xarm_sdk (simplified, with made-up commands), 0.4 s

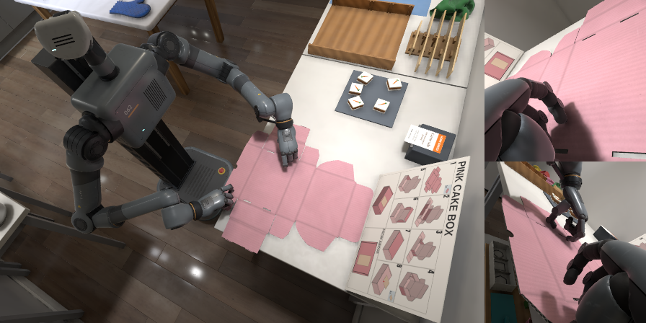R 471 -149 826, 20 29 -94, 52 78 35, 30, tips 17 15 108, 27 78 108, 6 44 75, -13 40 67. L 606 108 805, 8 -10 -99, -58 80 -13, 28, tips 17 -16 107, 27 -77 109, 6 -44 74, -13 -40 67. Base. Camera 807 -327 1768, -33 32 -89, 88 44 -17
right.set_servo_cartesian([471.2, -149.3, 825.7, 159.4, 0.0, 146.1])
right.set_gripper_position(261)
right.move_thumb(17.2, 14.8, 108.1)
right.move_index(26.8, 77.7, 108.5)
right.move_middle(5.6, 44.0, 75.1)
right.move_ring(-13.1, 40.4, 66.6)
left.set_servo_cartesian([605.5, 108.2, 805.5, -172.7, 0.3, -143.9])
left.set_gripper_position(246)
left.move_thumb(17.3, -16.1, 107.4)
left.move_index(26.7, -77.0, 108.8)
left.move_middle(5.6, -43.8, 74.5)
left.move_ring(-13.1, -40.4, 67.1)
base.move(0.0, 0.0, 0.0)

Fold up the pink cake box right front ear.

right.set_servo_cartesian([479.9, -116.5, 853.6, 159.2, 0.0, 146.0])
right.set_gripper_position(258)
right.move_thumb(17.1, 15.1, 107.9)
right.move_index(26.7, 77.8, 108.5)
right.move_middle(5.6, 44.0, 75.6)
right.move_ring(-13.1, 40.4, 67.2)
left.set_servo_cartesian([604.8, 108.2, 797.6, -172.0, 0.0, -143.9])
left.set_gripper_position(265)
left.move_thumb(17.2, -14.4, 108.2)
left.move_index(26.6, -77.0, 108.8)
left.move_middle(5.6, -43.8, 74.3)
left.move_ring(-13.1, -40.4, 67.2)
